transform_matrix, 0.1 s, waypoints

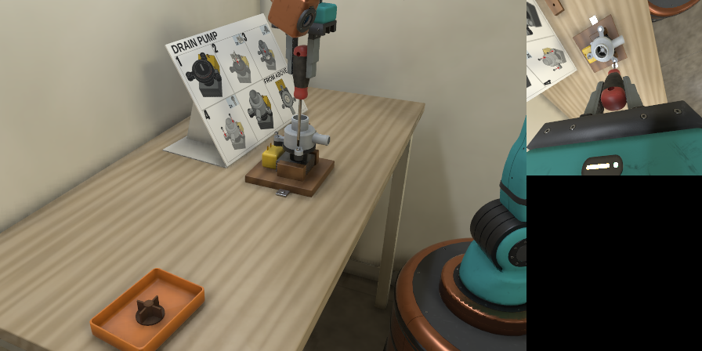R 561 117 257, 1 0 -100, -87 49 -1, 32. Camera 508 1040 526, 12 -87 -48, -99 -13 0
matrix: -0.492 -0.871 0.006 0.561 -0.871 0.491 -0.003 0.117 -0.001 -0.007 -1.000 0.257; gripper: 0.032

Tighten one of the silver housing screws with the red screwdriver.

matrix: 0.216 -0.976 -0.002 0.563 -0.976 -0.216 -0.001 0.117 0.000 0.002 -1.000 0.258; gripper: 0.022
